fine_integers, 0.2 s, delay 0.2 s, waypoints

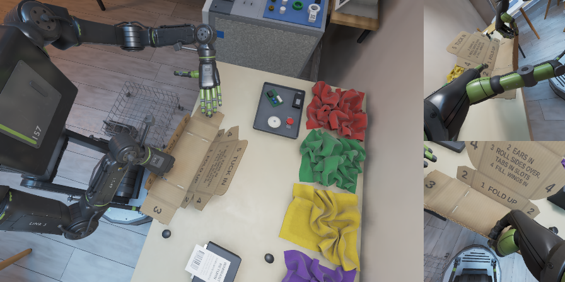R 354 5 849, -22 32 -92, 90 -30 -32, 0, tips 15 32 123, 21 45 122, 8 49 124, -13 49 122, -28 49 109. L 473 269 868, 3 -15 -99, -17 97 -15, 96, tips 121 0 37, 26 -140 101, 4 -151 105, -17 -139 104, -38 -122 87. Base. Camera 565 -213 1615, -6 37 -93, 99 12 -1
35395,531,84879,-22499,-15623,-5,0,1450,3246,12268,2067,4465,12208,752,4852,12359,-1310,4916,12176,-2765,4928,10940,47302,26939,86790,-2760,31075,-2346,9600,12145,43,3653,2631,-13981,10095,434,-15115,10490,-1655,-13861,10395,-3757,-12202,8687,0,0,0

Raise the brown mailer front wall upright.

37328,776,83906,-22465,-15552,142,0,1956,6630,10594,1883,3159,11487,499,3818,11818,-1142,4213,11821,-2754,4924,10940,47843,26554,87169,-5035,31087,-3260,8966,7745,1343,10553,2131,-8681,12495,433,-9416,12531,-1243,-9486,12167,-2775,-9599,10632,-6,-3,2
